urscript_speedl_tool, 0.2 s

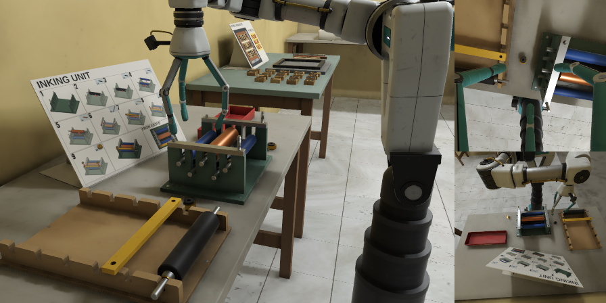R -77 258 821, 0 100 0, 62 0 79, 97, tips 0 -55 199, 47 27 199, -47 27 200. Camera 457, 0 37 93, 100 0 0

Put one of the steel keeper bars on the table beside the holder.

speedl(in_tool([0.018, 0.104, -0.015, 0.03, 0.01, -0.67]), a=5)
rq_move(114)
set_thumb([0.000, 0.000, 0.000])
set_index([0.000, 0.000, 0.000])
set_middle([0.000, 0.000, 0.000])
